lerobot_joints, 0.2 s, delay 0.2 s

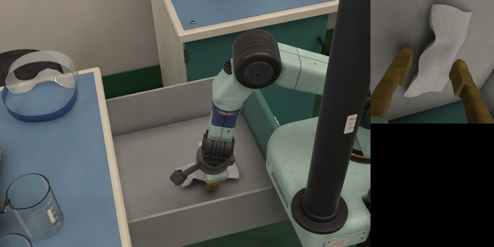R joints -76 57 113 -84 26 68, 223 257 35, 44 0 -90, 90 0 44, 50. Torso joints 580. Camera -449 408 889, 70 -11 -71, -23 -97 -7
{"j1.pos": -76.1, "j2.pos": 57.3, "j3.pos": 112.9, "j4.pos": -83.8, "j5.pos": 25.6, "j6.pos": 67.8, "grip.pos": 50, "t1.pos": 579.5}

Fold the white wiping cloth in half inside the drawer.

{"j1.pos": -76.5, "j2.pos": 56.3, "j3.pos": 113.1, "j4.pos": -81.9, "j5.pos": 25.8, "j6.pos": 66.1, "grip.pos": 50, "t1.pos": 579.5}
